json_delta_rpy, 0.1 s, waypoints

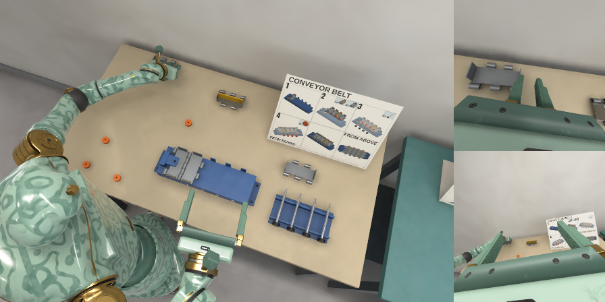R 419 -185 534, 69 72 -7, 72 -69 -2, 110. L 604 532 81, 63 41 -66, 55 -83 2, 24. Base. Camera 357 -331 1219, 19 33 -93, 86 -51 0

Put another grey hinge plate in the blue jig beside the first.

{"right": {"position": {"x": 0.8, "y": -0.1, "z": -0.6}, "rotation": {"roll": 0.0, "pitch": -0.1, "yaw": 0.0}}, "left": {"position": {"x": 13.6, "y": 32.0, "z": -11.3}, "rotation": {"roll": 0.5, "pitch": 0.1, "yaw": 6.0}}}
